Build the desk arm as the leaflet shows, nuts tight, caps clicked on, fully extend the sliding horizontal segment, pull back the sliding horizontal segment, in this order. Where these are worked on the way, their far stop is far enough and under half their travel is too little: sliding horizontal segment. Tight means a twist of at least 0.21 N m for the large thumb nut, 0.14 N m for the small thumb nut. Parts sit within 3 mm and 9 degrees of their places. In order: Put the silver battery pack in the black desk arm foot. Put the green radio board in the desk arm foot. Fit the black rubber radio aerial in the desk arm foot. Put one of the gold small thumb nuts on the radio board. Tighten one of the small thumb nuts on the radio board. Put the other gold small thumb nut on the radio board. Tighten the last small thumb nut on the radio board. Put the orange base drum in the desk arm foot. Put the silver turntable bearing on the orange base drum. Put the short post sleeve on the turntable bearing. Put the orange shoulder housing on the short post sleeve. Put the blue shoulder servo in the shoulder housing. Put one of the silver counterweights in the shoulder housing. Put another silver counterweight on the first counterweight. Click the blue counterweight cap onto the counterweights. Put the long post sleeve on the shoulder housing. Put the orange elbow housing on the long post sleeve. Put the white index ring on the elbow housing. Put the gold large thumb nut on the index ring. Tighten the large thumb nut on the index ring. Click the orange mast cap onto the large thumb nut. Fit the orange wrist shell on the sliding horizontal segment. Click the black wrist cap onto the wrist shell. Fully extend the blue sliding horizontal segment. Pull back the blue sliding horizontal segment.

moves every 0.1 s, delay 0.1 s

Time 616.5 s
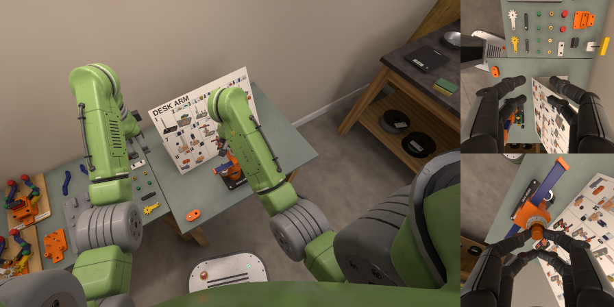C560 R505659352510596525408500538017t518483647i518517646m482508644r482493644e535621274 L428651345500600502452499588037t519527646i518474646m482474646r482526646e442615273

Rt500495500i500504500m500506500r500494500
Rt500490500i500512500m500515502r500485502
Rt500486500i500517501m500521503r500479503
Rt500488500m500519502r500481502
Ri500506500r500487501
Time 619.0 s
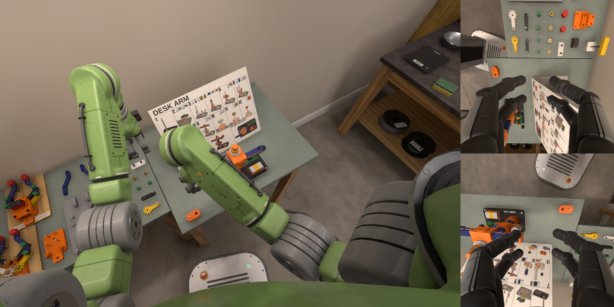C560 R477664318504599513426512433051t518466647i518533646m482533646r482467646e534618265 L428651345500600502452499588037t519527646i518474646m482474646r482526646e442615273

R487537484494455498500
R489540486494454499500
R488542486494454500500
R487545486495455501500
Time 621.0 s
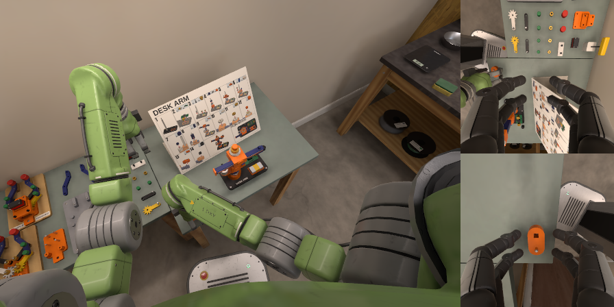C560 R465714305500600498552499415051t518466647i518533646m482533646r482467646e528630267 L428651345500600502452499588037t519527646i518474646m482474646r482526646e442615273

hold
hold
hold
hold
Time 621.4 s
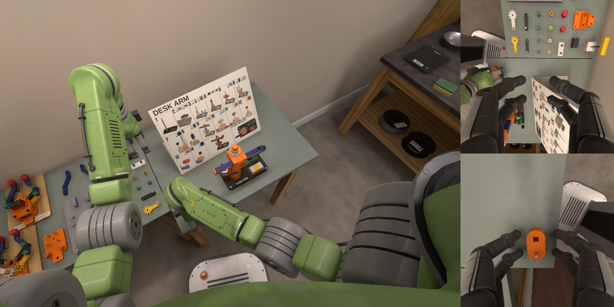C560 R465715305500600498552499415051t518466647i518533646m482533646r482467646e528630267 L428651345500600502452499588037t519527646i518474646m482474646r482526646e442615273

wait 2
R500500500t500506500i500495500m500495501r500505500
Rt500512500i500489500m500490501r500511500
R500500500t500513500i500488500m500488500r500512500
Rt500511500i500488500m500488500r500512500
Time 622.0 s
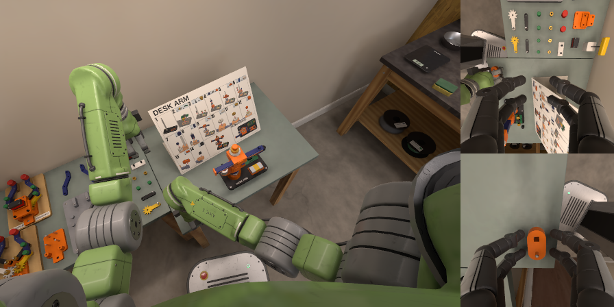C560 R464715305500600498552499415031t518477647i518525647m482525647r482476647e528630267 L428651345500600502452499588037t519527646i518474646m482474646r482526646e442615273

Ri500495500m500494500r500505500
Rt500501500i500495500m500498500r500505500
Rt500508497i500490497m500489496r500510497
Rt500514494i500480492m500479491r500520492
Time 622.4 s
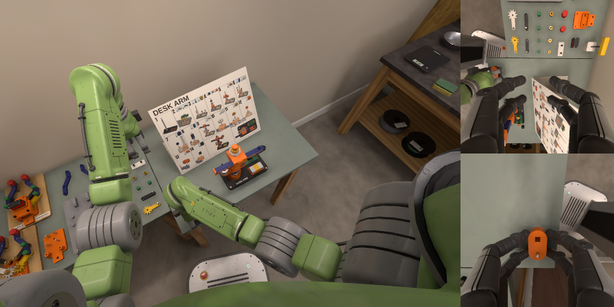C560 R464715305500600498552499415022t518481647i518520647m482520647r482480647e528630267 L428651345500600502452499588037t519527646i518474646m482474646r482526646e442615273

Rt500516493i500479491m500477490r500521491
Rt500514494i500480492m500479492r500520492
Rt500514494i500480492m500479492r500520492
Rt500515494i500479491m500478491r500521491
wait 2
R503492501499507501500
R506483502498515502500
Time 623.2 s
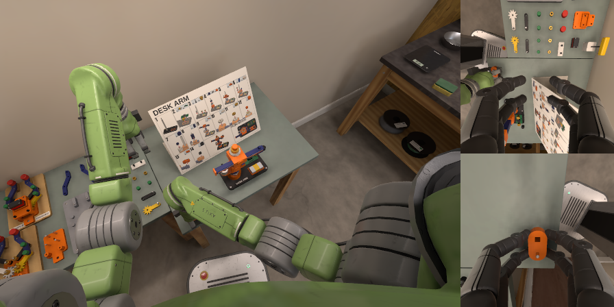C560 R464715305500600498552499415020t519483646i518519646m482519646r482481646e528630267 L428651345500600502452499588037t519527646i518474646m482474646r482526646e442615273

R508474502498521502500
R509469502497524502500
R509466504497526502500
R510466507497527501500
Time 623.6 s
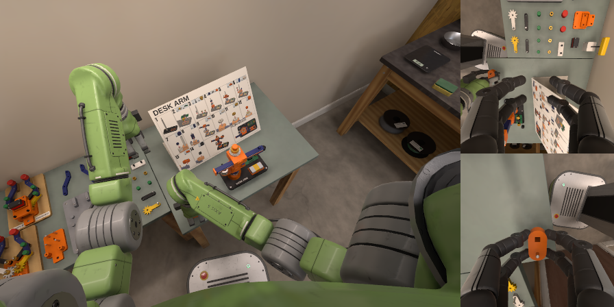C560 R467704306495600496524497403020t519483646i518519646m482519646r482481646e533629265 L428651345500600502452499588037t519527646i518474646m482474646r482526646e442615273

R509465509497527499500
R508464510498527498500
R507463511498527498500
R508463511499527498500
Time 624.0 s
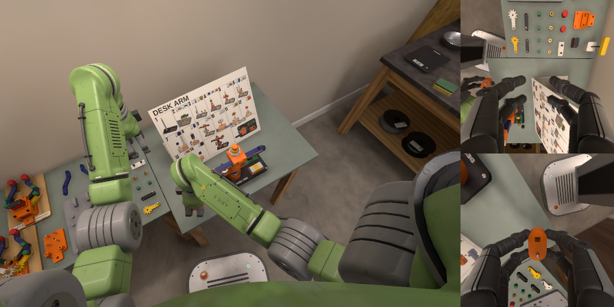C560 R471690310493600495486494401020t519483646i518519646m482519646r482481646e535625265 L428651345500600502452499588037t519527646i518474646m482474646r482526646e441615273

R508464512499527498500
R510466513499527498500
R512467515498527498500
R515468517498527498500
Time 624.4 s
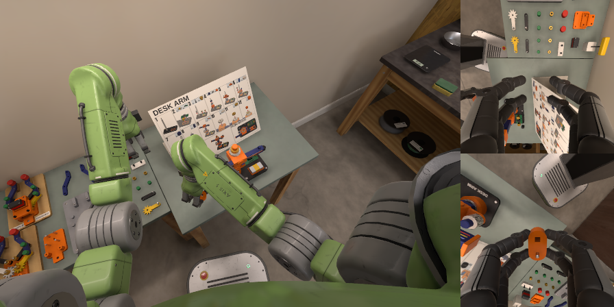C560 R474675316493600496450493414020t519483646i518519646m482519646r482481646e534622267 L428651345500600502452499588037t519527646i518474646m482474646r482526646e441615273

R518470519499527498500
R521472519499526499500
R522473519499526499500
R522474520498527499500
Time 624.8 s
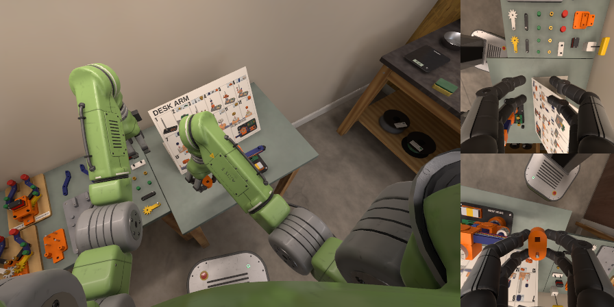C560 R482663323493600496421492439020t519483646i518519646m482519646r482481646e535618269 L428651345500600502452499588037t519527646i518474646m482474646r482526646e442615273

R523475520498527499500
R524476520499527499500
R524478520499526498500
R525482521498526498500
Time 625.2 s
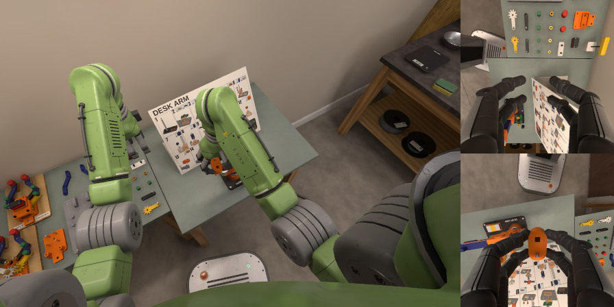C560 R491653332492600497404492473020t519483646i518519646m482519646r482481646e535613273 L428651345500600502452499588037t519527646i518474646m482474646r482526646e441615273

R528488521498527498500
R530495519499527498500
R531502518499528497500
R532507518499529497500
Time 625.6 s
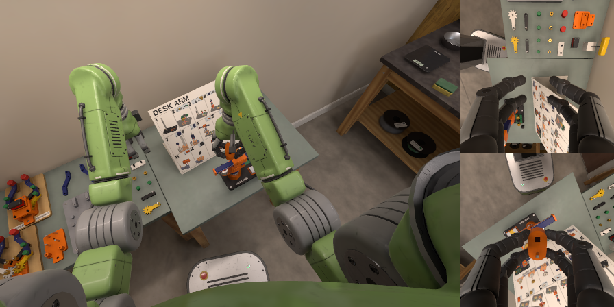C560 R502650340493600497401494511020t519483646i518519646m482519646r482481646e537612277 L428651345500600502452499588037t519527646i518474646m482474646r482526646e441615272

R533509518500529497500
R532510518500528497500
R530511516501527497500
R527513515501527497500
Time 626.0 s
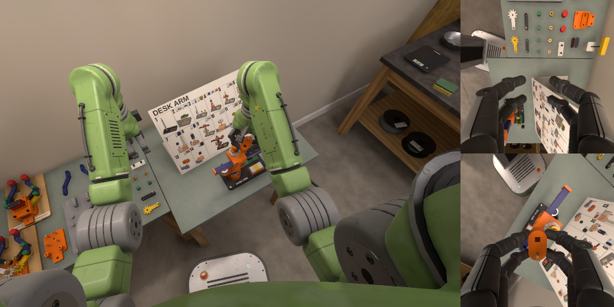C560 R516654348496600498413498550020t519483646i518519646m482519646r482481646e539616281 L427651345500600502452499588037t519527646i518474646m482474646r482526646e441615273

R525516513502528497500
R523517511502529497500
R519515507502525498500t499514494i501479491m501479491r501521491
R514512505502520498500
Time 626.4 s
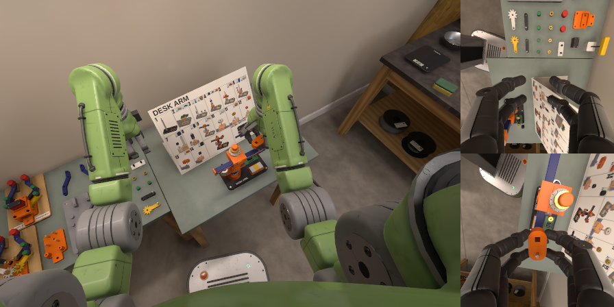C560 R526660354500600500440500580020t519483646i518519646m482519646r482481646e540623283 L427651345500600502452499588037t519527646i518474646m482474646r482526646e441615272

R507507502502511499500i501479491m501479491r501521491
Rt499515494i501478491m501478491r501522491
Ri501478491m501478491r501522490
Ri501478490m501478491r501522490
